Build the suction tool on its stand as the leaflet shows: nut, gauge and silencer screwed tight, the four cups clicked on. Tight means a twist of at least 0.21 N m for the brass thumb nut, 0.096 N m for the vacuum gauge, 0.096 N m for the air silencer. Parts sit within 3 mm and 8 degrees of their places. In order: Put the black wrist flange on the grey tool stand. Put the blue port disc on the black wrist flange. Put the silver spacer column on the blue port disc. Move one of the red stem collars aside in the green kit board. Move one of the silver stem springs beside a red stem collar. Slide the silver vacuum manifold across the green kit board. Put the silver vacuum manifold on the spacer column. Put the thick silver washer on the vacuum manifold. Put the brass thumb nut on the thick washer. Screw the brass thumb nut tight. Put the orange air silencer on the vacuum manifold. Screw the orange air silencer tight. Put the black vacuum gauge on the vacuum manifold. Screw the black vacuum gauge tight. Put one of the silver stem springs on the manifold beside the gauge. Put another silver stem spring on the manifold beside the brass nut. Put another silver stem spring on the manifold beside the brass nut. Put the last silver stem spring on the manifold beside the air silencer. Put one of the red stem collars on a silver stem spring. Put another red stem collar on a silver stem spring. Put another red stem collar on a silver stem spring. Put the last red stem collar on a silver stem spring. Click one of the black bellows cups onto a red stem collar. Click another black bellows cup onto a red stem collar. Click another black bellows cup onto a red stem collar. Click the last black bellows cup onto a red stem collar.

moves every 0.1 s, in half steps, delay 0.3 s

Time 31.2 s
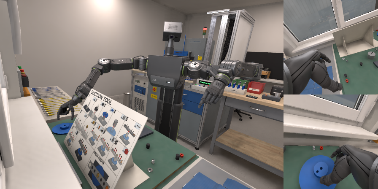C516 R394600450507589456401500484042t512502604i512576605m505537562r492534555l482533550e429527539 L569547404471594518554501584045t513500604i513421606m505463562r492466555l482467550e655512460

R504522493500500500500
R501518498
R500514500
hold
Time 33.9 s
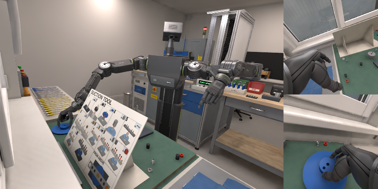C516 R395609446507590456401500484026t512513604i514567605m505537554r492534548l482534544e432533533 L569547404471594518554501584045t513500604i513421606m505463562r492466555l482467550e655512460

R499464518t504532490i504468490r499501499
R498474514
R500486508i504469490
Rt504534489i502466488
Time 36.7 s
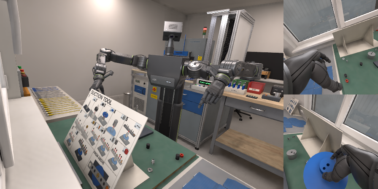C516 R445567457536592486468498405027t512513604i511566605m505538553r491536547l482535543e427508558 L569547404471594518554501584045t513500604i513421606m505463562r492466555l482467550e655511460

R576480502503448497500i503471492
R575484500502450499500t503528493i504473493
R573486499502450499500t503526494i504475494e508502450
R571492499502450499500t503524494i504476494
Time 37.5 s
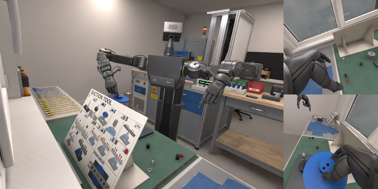C516 R468561458538592509521501402027t513512605i511566605m505538553r491536547l482535543e428509547 L569547404471594518554500584045t513500604i513421606m505463562r492466555l482467550e655512460

R563504497502450499500t503534489i504466488
R565506497502450499500e527510426
R565506497502450499500i503467489
R563504497502452499500
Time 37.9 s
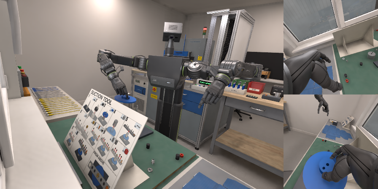C516 R480561457533591523551504414027t512513604i513566605m505538553r491536547l482535543e430511537 L569547404471594518554500584045t513500604i513421606m505463562r492466555l482467550e655513460

R561506498504454499500
R548512501502464499500t503531491i505470491
R531518500502476499500t503528493i505472493
R514520502t503526493i504474493
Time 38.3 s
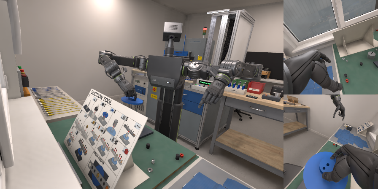C516 R491562457525591533573505432027t512513604i511566605m505538553r491536547l482535543e434513526 L569547404471594518554500584045t513500604i513421606m505463562r492466555l482467550e655513460

R503512503500496500500t502525494i503475494
hold
Rt503527493i504473493
hold
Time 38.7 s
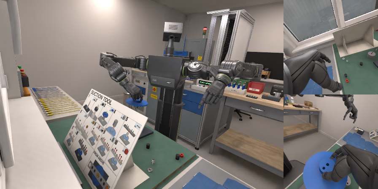C516 R497565456520590539583505445027t512513605i513566605m505538553r491536547l482535543e438516518 L569547404471594518554500584045t513500604i513421606m505463562r492466555l482467550e655513460

R499498502
Rt503530492i503470491
Rt504533490i503467489
Rt504534489i502466488
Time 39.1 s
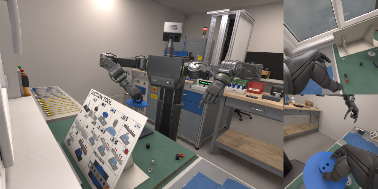C516 R497566456519590539584506446027t512513604i514566606m505538553r491536547l482535543e438516518 L569547404471594518554501584045t513500604i513421606m505463562r492466555l482467550e655512460

R497498503t506537487i497463485
Rt512540485i490462483
Rt515540484i496460482
Rt514539485i501462484
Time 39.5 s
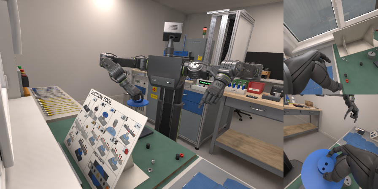C516 R497566456519590539584506446024t507514604i529563605m505538553r491536547l482535543e438516518 L569547404471594518554501584045t513500604i513421606m505463562r492466555l482467550e655513460

Rt509536488i504467489
Rt501530491i504472492
R501500504500498500500t496523495i504479496
R501502502499488496500t494519496i503482497
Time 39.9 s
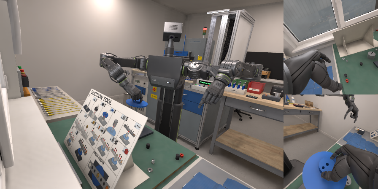C516 R497566456519590539584505445026t517513605i511565605m505538553r491536547l482535543e438516518 L569547404471594518554501584045t513500604i513421606m505463562r492466555l482467550e655513460

R501506502498478491500t495517497i503483497
R504508501499472489500i503483497
R502508501497470487500t499522495i503478495
R504508501499468487500t501530491i504470491e520518474
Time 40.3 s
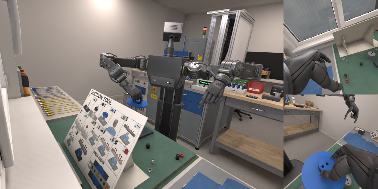C516 R497566456519590539585505447027t518513605i511566605m505538553r491536547l482535543e438516518 L569547404471594518554501584045t513500604i513421606m505463562r492466555l482467550e655513460

R501508502497470487500t503539487i506463486 Le499498498
R501508504498478491500t503539486i507462486
R499506504499488496500t502538486i507463486
R499508504t501536488i506465488
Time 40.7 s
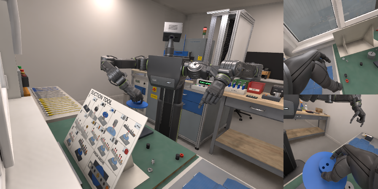C516 R497567456519589541591500459027t514512604i512566605m505538553r491536547l482535543e440521514 L569547404471594518554500584045t513500604i513421606m505463562r492466555l482467550e655513460

R501506504t500533490i506468490
R501504504t499529492i505471492
R501502504t500526493i501474493
Rt506529492i497471491
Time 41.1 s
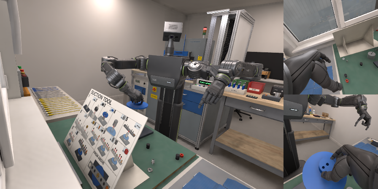C516 R497569456518589543595495471026t515513605i511566605m505538553r491536547l482535543e442522512 L569547404471594518554501584045t513500604i513421606m505463562r492466555l482467550e655512460

Ri500470491
Rt507529492i501472491
hold
R497504503500504500500t504528493i503474493
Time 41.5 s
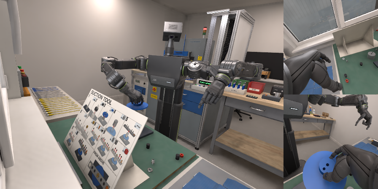C516 R497570456518589543596495471027t510513604i515566606m505538553r491536547l482535543e442522512 L569547404471594518554501584045t513500604i513421606m505463562r492466555l482467550e656512460

R495516505500512500500t502526494i503475494
R495524505500520500500t501526494
R496524505500526500500i503476494
R497520503498526499500
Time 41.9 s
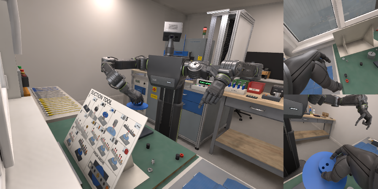C516 R498570456518589543595495470027t515512605i512566605m505538553r491536547l482535543e442522512 L569547404471594518554500584045t513500604i513421606m505463562r492466555l482467550e656512460

R497516503498526499500t501527493i504474493
R497520503500522500500t501529492i505473492
R499532504500514500500t501530492i505472492
R499544502t502533490i504468490
